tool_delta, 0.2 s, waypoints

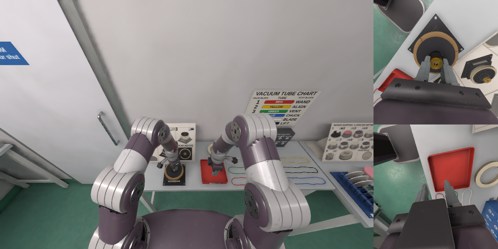R 160 704 352, 0 100 0, -1 0 100, 42. L -83 752 395, 0 100 0, -57 0 82, 29. Base. Camera 1713, 0 69 73, 100 0 0

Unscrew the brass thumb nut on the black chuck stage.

R500499499500500501500 L504498500500501444472 B501500500
